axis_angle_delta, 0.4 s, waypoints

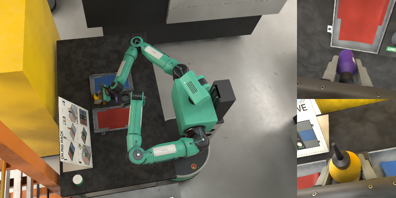R 673 -241 64, 77 -1 -64, -1 -100 0, 49. L 403 -66 152, 0 0 -100, -1 -100 0, 35. Base. Camera 543 700 1842, -12 -44 -89, -99 16 6

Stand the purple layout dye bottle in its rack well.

right position: 0.0 0.0 -0.6; rotation: -0.16 0.97 -0.20 0.2; gripper: 4.5
left position: 0.0 0.0 0.0; rotation: 0.03 -1.00 -0.02 0.1; gripper: 3.0
base: 0.0 0.0 0.0
